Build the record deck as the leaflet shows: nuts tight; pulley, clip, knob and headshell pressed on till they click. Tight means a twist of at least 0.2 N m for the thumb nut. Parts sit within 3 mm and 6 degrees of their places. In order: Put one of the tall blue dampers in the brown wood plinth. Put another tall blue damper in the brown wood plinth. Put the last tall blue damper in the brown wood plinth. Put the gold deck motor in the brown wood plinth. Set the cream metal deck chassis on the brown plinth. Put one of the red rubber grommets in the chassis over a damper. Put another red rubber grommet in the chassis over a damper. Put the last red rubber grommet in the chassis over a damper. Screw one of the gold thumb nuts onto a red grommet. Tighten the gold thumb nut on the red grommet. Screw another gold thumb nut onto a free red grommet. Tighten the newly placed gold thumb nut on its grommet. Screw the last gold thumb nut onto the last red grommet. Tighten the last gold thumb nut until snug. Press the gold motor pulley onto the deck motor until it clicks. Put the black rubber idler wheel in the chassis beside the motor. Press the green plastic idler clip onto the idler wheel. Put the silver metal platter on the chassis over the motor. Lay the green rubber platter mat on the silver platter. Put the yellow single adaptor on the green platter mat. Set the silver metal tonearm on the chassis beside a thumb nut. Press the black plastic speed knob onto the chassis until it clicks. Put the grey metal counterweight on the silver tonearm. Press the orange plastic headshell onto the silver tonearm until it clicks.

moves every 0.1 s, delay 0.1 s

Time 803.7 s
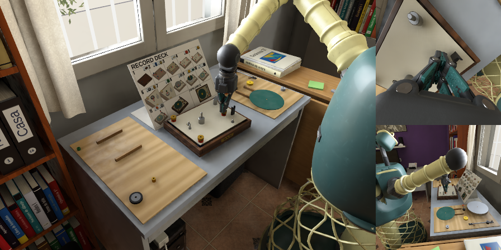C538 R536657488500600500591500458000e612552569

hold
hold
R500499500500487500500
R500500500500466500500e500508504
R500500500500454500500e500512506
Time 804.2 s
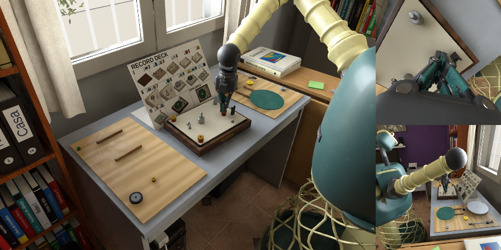C538 R536656488500600500594500465000e612552569

R500500500500451500500
R500500499500450500500e500511505
R500500499500450500500
R500500500500450500500e500511505
R500499500500450500500
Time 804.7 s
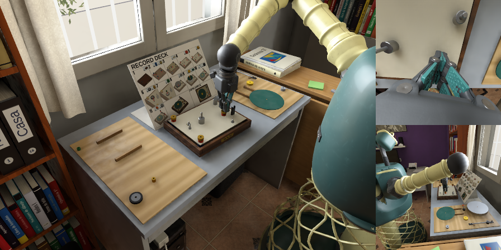C538 R536656488500600500584500554000e612558572

R500500499500450500500e500510504
R500500499500450500500
R500500500500450500500e500510504
R500500500500450500500
R500501500500450500500e500509503
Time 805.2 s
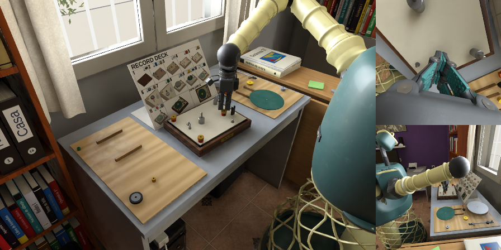C538 R536656488500600500503500600000e612563574

R500500499500450500500
R500500499500450500500e499509503
R500500500500450500500
R500501500500450500500e501508504
R500500499500450500500
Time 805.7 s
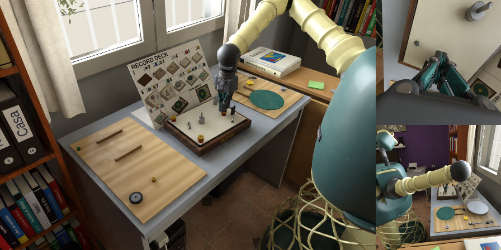C538 R536656488500600500419500559000e612567575

R500500499500450500500e500508503
R500500499500450500500
R500500500500450500500e500507502
R500499499500450500500
R500500499500450500500e501508504
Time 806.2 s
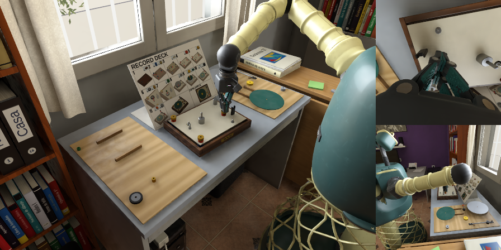C538 R536657488500600500409500458000e612572577

R500500500500450500500
R500500501500450500500
R500502500500459500500e501507503
R500506499500479500500
R500507500500505500500
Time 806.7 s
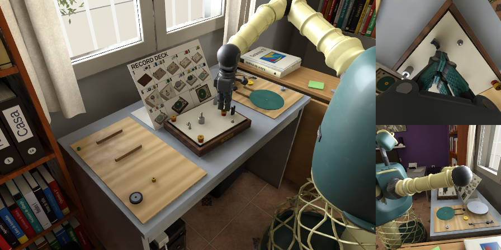C538 R536657488500600500471500404000e612575578

R500503500500530500500
R500503500500545500500e500497499
R500503500500550500500
R500503500500552500500e500496499
R500503499500552500500
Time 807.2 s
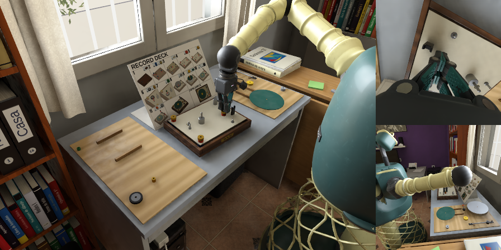C538 R536658488500600500418500443000e612573577

R500503499500551500500e498497498
R500503499500551500500
R499503499500551500500e499494498
R499503499500551500500
R499503499500552500500e499497499
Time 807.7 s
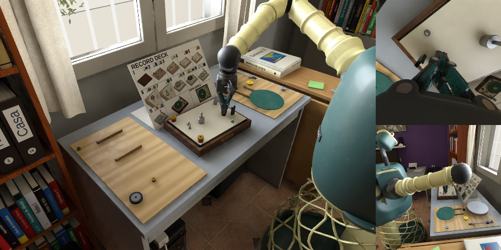C538 R536658488500600500403500526000e612570576

R499503499500552500500
R499503500500551500500e499494498
R499503500500551500500
R499503500500551500500e500493498
R499503500500551500500e499495498
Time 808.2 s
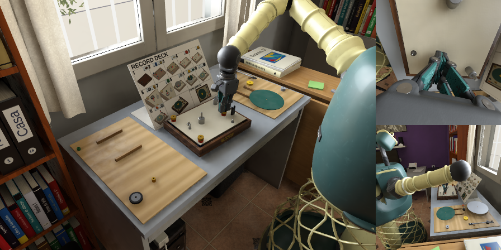C538 R536658488500600500466500594000e612566575

R499503500500552500500
R500503500500552500500e499493497
R500503500500551500500e500495498
R500503500500551500500e499494497
R500503500500551500500
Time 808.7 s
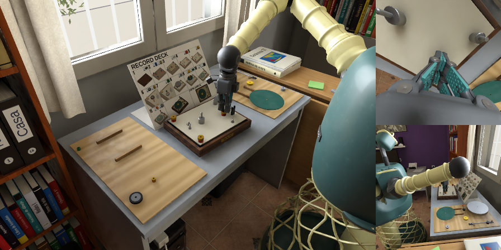C538 R536658488500600500566500575000e612561573

R500502500500552500500e499492496
R500502500500552500500
R500502500500551500500e499492496
R500502500500551500500
R500501500500545500500e500492496
